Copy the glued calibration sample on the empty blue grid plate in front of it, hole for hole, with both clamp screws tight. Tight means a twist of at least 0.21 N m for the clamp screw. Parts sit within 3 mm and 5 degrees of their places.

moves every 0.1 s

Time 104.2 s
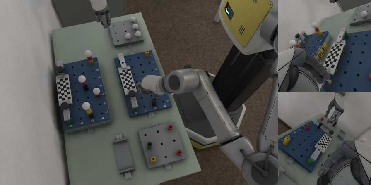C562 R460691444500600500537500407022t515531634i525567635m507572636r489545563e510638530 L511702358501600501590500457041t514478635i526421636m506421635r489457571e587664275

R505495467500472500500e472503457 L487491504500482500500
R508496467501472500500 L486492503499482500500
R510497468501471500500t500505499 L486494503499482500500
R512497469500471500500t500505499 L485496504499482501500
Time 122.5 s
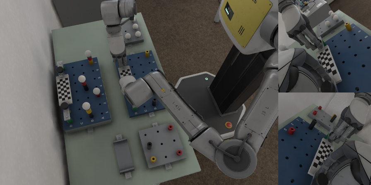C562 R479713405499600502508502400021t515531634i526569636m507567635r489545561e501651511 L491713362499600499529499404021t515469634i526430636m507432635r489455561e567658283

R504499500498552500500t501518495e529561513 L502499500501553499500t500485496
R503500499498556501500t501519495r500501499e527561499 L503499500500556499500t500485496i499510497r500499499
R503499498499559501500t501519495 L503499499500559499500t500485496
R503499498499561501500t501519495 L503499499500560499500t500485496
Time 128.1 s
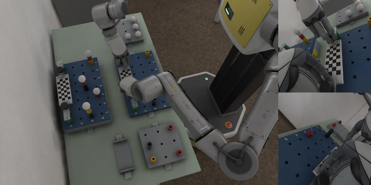C562 R480714406499600500551501414037t514524634i526577635m507578635r489543570e500654505 L492714362502600499567498426037t514476634i526423636m507422635r489457571e572665283

R501497499500441499500t500501500i500499500m500498500r500500501 L500498501501441502500i500503499m500501500e512556527
R501499499501440499500t501505500i500495500m500495500 L500498502500440502500t501496500i500506499m500504500
R502499499501441500500m500495500 L501498502499440502500i500505500m500505500
R502498500501448500500t501504500i500495500m500495500 L501498502499448502500i500504500m500505500
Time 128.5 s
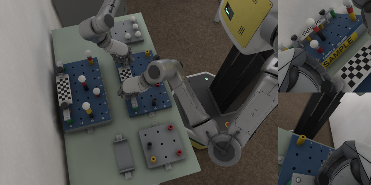C562 R480713405499600498600501493028t515528634i526573635m507573635r489543571e494652482 L492714361501600501599499514029t515472634i526428635m507427635r489457571e573687297

R502498500502459500500t501504500i500495500m500495500e495488460 L501498503499459502500t500497500i500504500m500505500
R501499500502476500500i500495500m500495500 L501498502499476501500t500497500i500505500m500505500
Rt500499500i500500499m500498500 L501498501499491501500t501497500i499499500m500505500
R501499501t500505499i499496499m500497499r500500499 L501498501t500499500i499502500m500501500
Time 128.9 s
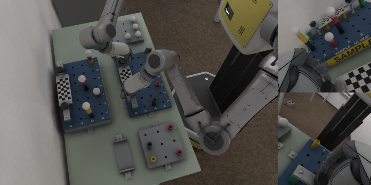C562 R480713405500600499597500522024t515529634i526572635m507569636r489543571e493649472 L492713362500600501591500542025t515471634i526429636m507431636r489457571e569693308

Rt501512497i499492498m500495497r500500497 Lt500493498i499505498m500503498r500500499
Rt501514496m500493497 Lt501489497i499508498m500505497r500500497
Rt501512497m500494498r500500497 Lt501489497
Rt501513497i499492498m500494498r500500497 L500498501t501489497i499508498r500500497
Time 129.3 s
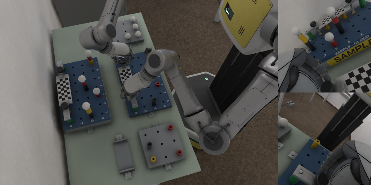C562 R480713405500600500598500522022t515531634i526571636m507569635r489544567e493649472 L492713362500600500591500543023t515470634i526430635m507432635r489457568e569693308

Rt501514496i498491497m500493497r500500497 L500498502t500489498r500500497
Rt501515496r500500497 Lt500489498i499507498m500504499r500500497
Rt501515495r500501497 Lt501487497i499508498m500505499r500499497
Rt500510497i499494498m499496498r500501497 Lt501485496m500506498r500499497
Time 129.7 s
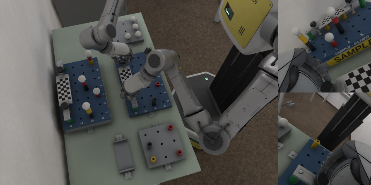C562 R480713405500600500598500522021t515531634i526570635m507568635r489544563e493649472 L492713362500600500591500543022t515470634i526431635m507432635r489456564e568693308

Rt500510497r500501497 Lt501484495i498509497m499507497r500499497
R501498501500506500500t500510497 L501498502500506500500t501484495
R501499501500520500500t500510498r500501499 L501498502500520500500t501484495r500499498e506487478
R501499501500536500500t500511497i499493498r499502499e502502527 L500498501500536500500t500487496i499508498m500505498
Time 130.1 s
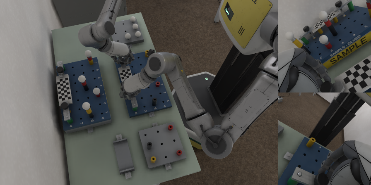C562 R480713405500600500600500502021t515531634i526571635m506568634r489545561e493649475 L492713362500600500597500523022t515470634i525431635m506433635r489455561e569691304

R501499501499549500500t500512497i499492498m500495499 L501498501500550500500t500488497i499507498m501504498r500498499
R501499502499557500500t500515496i499491498 L501498501501557500500t500486496
R501499502499560500500t500516496e512504556 L501498501501559500500t500484496i499508498m500505498
R502499502499559500500t500516496 L502498501502559500500t500484496m500506498
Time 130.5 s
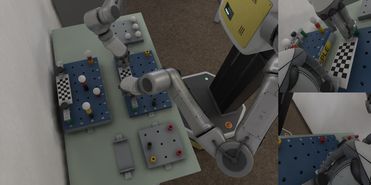C562 R479713405499600502568502427020t515531634i526570635m506566635r488547560e496651495 L492714362501600498582498443022t515469634i526431635m506432634r489453560e574674287

R502499502498557500500t500516496 L501498500502557500500t500484496
R503500502498555500500t500516495 L501498500502554500500t500484496m500507498e476461497
R504500500498553500500t500516495e524534530 L501498500501552500500t500485496
R504499500498552500500t500515495e530559517 L501498500501552500500t500485496
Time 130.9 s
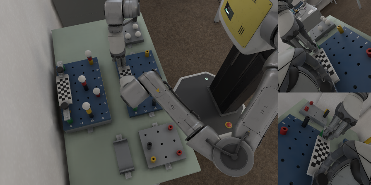C562 R479713406500600501495501400020t515531634i526570635m506566635r488547560e504655513 L492713362499600499516499401021t515469634i526431635m506432635r489453560e565657284

R504499499498555501500t500516495e528561503 L501498500501555499500t500485495i498509497
R504500498499558501500t500516495e523556488 L501498500500558499500t500485495
R504499498499559501500t500516495 L501498500500560499500t500485495
R504499497499559501500t500513496i499493498m501498499 L501498500499560499500t500488497i499507498m500506498
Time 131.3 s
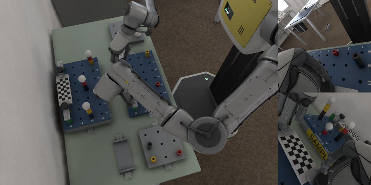C562 R480713406501600500421500439020t515531634i526570635m506566635r488547560e514679509 L492713362499600501436500424022t515469634i526431635m506432635r489453560e549654297

R503499496500551501500t500505499i499497500m500499500 L501498500499551499500t500495499i500503499m500502499
R503499496500539501500t500501500i500501500m500501500 L501498500499539499500t500500501i500499500m500499500e475489531
R503499496501511501500t500501500 L501498500499511500500t500501500e487484511
R502499497501481501500t500501500i500502500m500501500 L501498500499481500500i500499500m500499500
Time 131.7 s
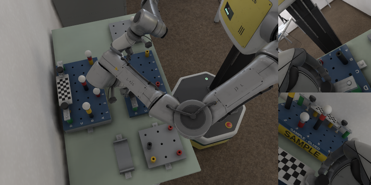C562 R480713405500600499403500475024t515528634i526570635m506569635r488547560e517689496 L492713362500600501411500455025t515471634i526429635m506430635r489453560e539649308

R502499499501458501500t500500499i500502500 L502499500499458500500t500500499i500499500m500499500
R502500500501446500500t500499499i500503500m500501499e489461543 L502500499500446500500t500502500i500498500m500498500
R501499500500441500500t499496499i500506500m500507499r500499503 L501500499501441500500t499505500i500494500m500493500r500501503e540512460
R501498500499440499500t499495500m500509500r500499505 L501499499501440500500t499505500r500501505
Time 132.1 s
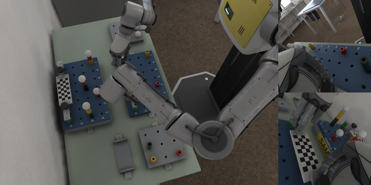C562 R480714405499600502455501411033t514525633i526575635m506574634r488546562e512674511 L491713362500600499474499403034t514474634i526425635m506425635r489454562e551651293

R500498501499442499500m501506500r500499506 L502499499501442500500t500503500i499497500r500501506
R500498501498445499500t500500501m501502501r501499506e478457493 L502499499501444501500r500501506
R500498501499446498500r501499505 L502500501502445501500r500502505e537531485
R500497500500445498500r500498504 L502499502502445502500r500502504e535552498
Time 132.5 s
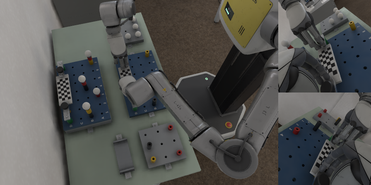C562 R480714405498600501525501403038t514524634i526579636m507577635r489545569e503656510 L492713362501600499545498411037t514476634i525423635m506423635r489455569e567657282

R501497499500442499500r500499502 L502500501501442502500
R502498499500440499500t500502500i499498500m500499500 L501499501500440502500
R502498500501440499500t501505500i500497500m500496500 L501499502500440501500t500497500i500504500m500504500
R502498500501440499500t501506500i500495500m500495500 L501499502500440501500t501496500i500505500m500505500
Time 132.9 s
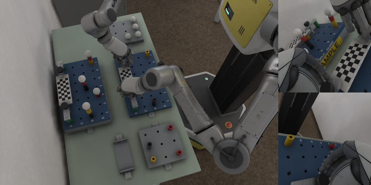C562 R480713405498600499594501467031t515527634i526576635m507575636r489544571e495653490 L492713362501600501599499487033t514475634i525425636m506425635r489457571e574679290

R502499499501446499500t501505500i500495500m500495500 L501499501499445501500i500505500m500505500
R501499499502455500500t501505500i500495500m500494500e495491455 L501499501498455501500t501497501i500505500m500505500
R502499500502470500500t501505500i500495500m500494500e496488469 L501499502498470501500t500497501i500505500m500505500
R502498501502487500500t500499500i500499500m500497500 Lt501496500i500505500m500505500
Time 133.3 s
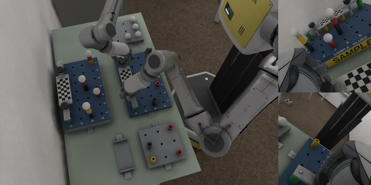C562 R480713405500600499598500522023t515530635i526571636m507569636r489544571e493649473 L492713362499600501591500542025t515472635i525431636m506431636r489457571e568691306

Rt501507498i499496499m500498499 L501499501499497500500t500501500i500501500m500505500
Rt501514496i499494498m500496497r500500497 Lt501494499i500503499m500503499
Rt501515496 Lt501487497i499506498m500505497r500500497
R501499501500509500500t501514496i499494498m500494498r500500497 L502499501499509500500t502480494i499509497m500508496
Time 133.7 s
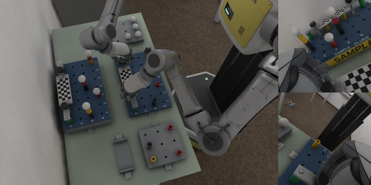C562 R480714405500600500597500523022t515531634i526571635m507569635r489544569e493649472 L492713362500600501590500543023t515471635i526432636m506432636r489457570e568691307

R501499501500524500500t501515496i499493498r500500497 L501499501499524500500t502481494r500500497
R502499501500539500500t501516496i499492498m499493498r500500497 L501499500500539500500t502482495i498510497m500509496r500500497
R502499501499551500500t502518495i499491498m499492497r500500497e505505544 L501499500501551500500t502482495r500500497
R501499501499558500500t502519494r500501497 L501498500501558500500t502482495r500500497
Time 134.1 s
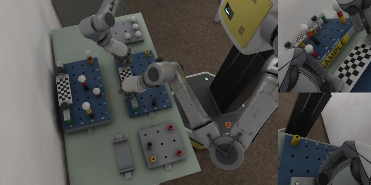C562 R480714405499600501595501470021t515531634i526570635m506568635r489544565e494650485 L492714362501600499600499491021t515470634i526432635m507432635r489457566e573683294

R501499501499560500500t502520494i498492498r500501497 L502498500501560500500t502482495m500508497r500499497
R502499501498559500500t502519495m500494498r500501497 L501498500501558500500t502482495r500499497
R502499501498557500500t502519495r500501498 L501499500502556500500t501482495r500499497
R502499501498555500500t502519495 L501499499502554500500t501482495r500499498
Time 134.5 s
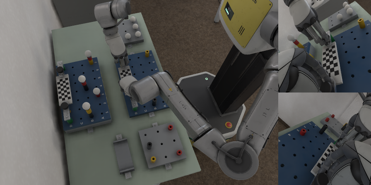C562 R479714406500600502529502404021t515531635i526570636m506568635r489545561e500651507 L492714362500600499549499413021t515470634i526432635m507432635r489455562e570661282

R503499499498552500500t502519494r500502499e525538527 L501498499501552500500t501482495e470477512
R504499499498552501500t502519494e530560514 L500498499501553500500t501482495r500498499
R503499499498556501500t502519494e528560500 L500498500501556499500t501482495
R503500498499559501500t501519494 L501498500500558499500t501482495
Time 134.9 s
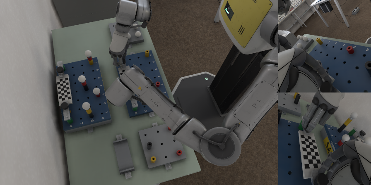C562 R480714406501600501451501413021t515531634i526570636m506568635r489547560e511670514 L492713362499600500470500404021t515469634i526432636m507432635r489453560e556654290

R503499497499560501500t501519494 L501498500500560500500t501482495
R502499497499558501500t501514496i499494498m500496498 L500498500500558500500t501488497i499507498m500506498
R502499497500550501500t500504499i500499500m500499500 L500498500499550499500t500496499i500502499m500502499
R502499497500534501500t500501500i500501500m500501500 L501498500499534499500t500501500i500499500m500499500e475484528
